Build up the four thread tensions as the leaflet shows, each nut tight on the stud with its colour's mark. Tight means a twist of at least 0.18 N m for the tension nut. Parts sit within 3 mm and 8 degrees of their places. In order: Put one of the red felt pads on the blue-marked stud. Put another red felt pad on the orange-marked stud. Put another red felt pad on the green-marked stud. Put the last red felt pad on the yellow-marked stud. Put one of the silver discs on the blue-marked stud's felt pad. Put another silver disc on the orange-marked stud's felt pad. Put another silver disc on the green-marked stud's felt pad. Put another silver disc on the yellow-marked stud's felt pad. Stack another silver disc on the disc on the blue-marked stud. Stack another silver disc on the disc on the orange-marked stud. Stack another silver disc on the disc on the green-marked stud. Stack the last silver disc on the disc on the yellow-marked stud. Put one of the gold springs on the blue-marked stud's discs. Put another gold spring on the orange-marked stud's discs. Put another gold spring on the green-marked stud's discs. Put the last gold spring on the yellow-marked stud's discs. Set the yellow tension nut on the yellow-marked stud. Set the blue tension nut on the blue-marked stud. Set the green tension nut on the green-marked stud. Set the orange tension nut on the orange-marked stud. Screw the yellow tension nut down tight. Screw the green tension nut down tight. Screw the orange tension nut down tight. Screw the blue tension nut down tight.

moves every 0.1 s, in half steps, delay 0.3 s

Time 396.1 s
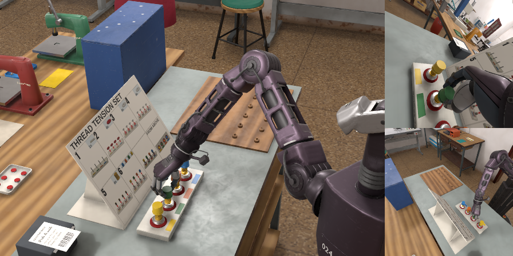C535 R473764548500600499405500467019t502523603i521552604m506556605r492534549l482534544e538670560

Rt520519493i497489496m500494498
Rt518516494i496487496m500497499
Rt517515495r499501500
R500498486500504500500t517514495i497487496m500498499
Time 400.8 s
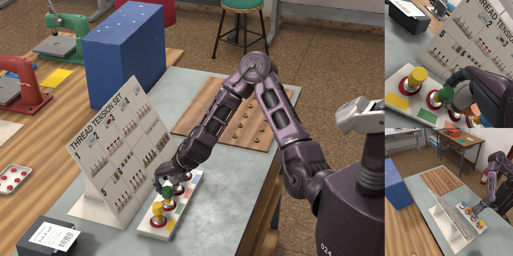C535 R473763549500600500411500546020t504523603i521554605m506557605r492534549l482533544e537673561

Rt498499500i500500499m500501500
Rt498497500i500502500m500503500
Rt499495500i500504500m501505500
Rt504487500i500513500m500513499r500500502l500499503
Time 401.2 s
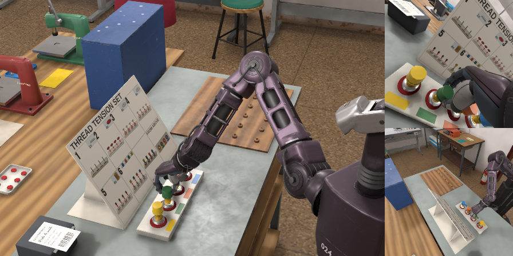C535 R473763549500600500411500546022t505522604i521555605m505557606r492535548l482534544e537673562

Rt506490501i499512500m500509500r500499505
Rt507494501i499507500
Rr500500503l500500503
Rt503501500r500500503l500500503
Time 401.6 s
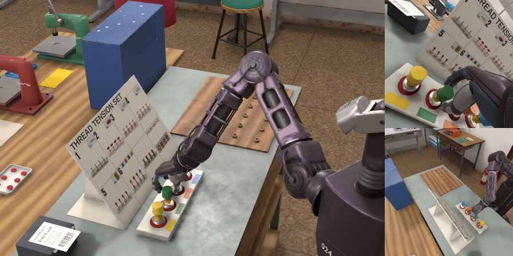C535 R473763549500600500411500546040t506513604i521564605m506566605r492534549l482533545e537672562

R501496497r500500502
R501478497e505478485
R501458502500498500500
R508450521500490500500r500500501
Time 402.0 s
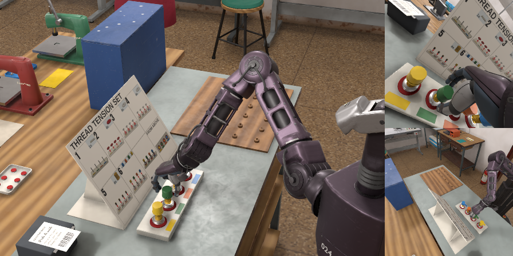C535 R473763549500600500411500547046t512510605i520568605m506569606r492534554l482533549e537672561

R517454541500480500500
R523470559500472500500
R523488561500470500500
R517500553500476500500
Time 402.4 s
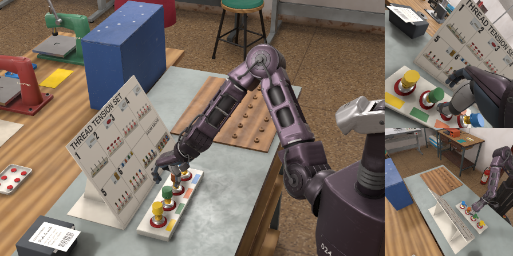C535 R474755552500600500409500542045t512511604i520568605m506569606r492534555l482533549e541665557

R514504536500484500500
R509502518
R503500505
hold
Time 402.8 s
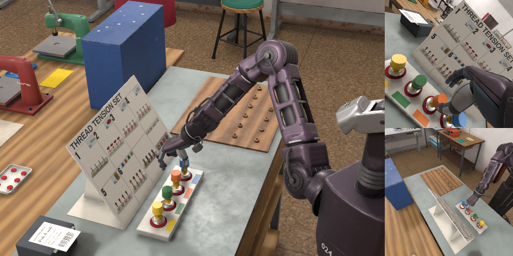C535 R479753564500600500403500524045t512511604i520568605m506569606r492534556l482533549e547660554

hold
R500516496
R500530496
R499538498
R499534498
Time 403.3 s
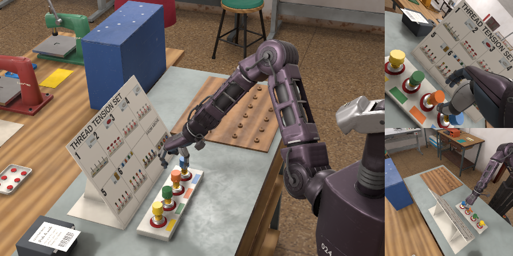C535 R479753566500600500402500522045t512511604i520568605m506569606r492534556l482533549e547660554

R501524497
R502514496500492500500
R501504497500460500500
R499500498501424502500
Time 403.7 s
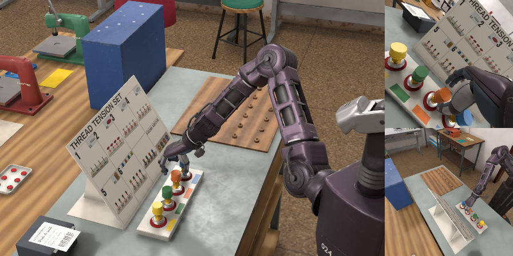C535 R479760566500600500403500522045t512511604i520568605m506569606r492534556l482533549e548668562

R499500498501408502500l500500501
R501500497500404500500e454514494
R501500497499402498500
R501500497499404498500
